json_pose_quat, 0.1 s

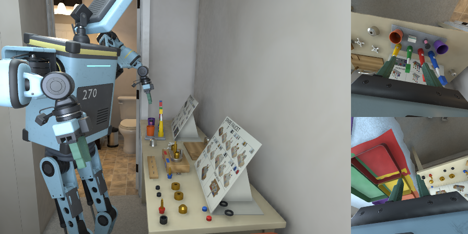R 344 -424 1045, 24 9 -97, -34 94 0, 33. L 95 584 1044, 22 9 -97, -38 92 0, 70. Base. Camera 761 -937 1317, -29 93 -22, 95 31 4
{"right": {"position": [0.344, -0.424, 1.045], "rotation": [0.129, -0.173, 0.976, 0.024], "gripper": 0.033}, "left": {"position": [0.095, 0.584, 1.044], "rotation": [0.118, -0.194, 0.974, 0.022], "gripper": 0.070}, "base": [0.000, 0.000, 0.000]}

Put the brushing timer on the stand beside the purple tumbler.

{"done": true}
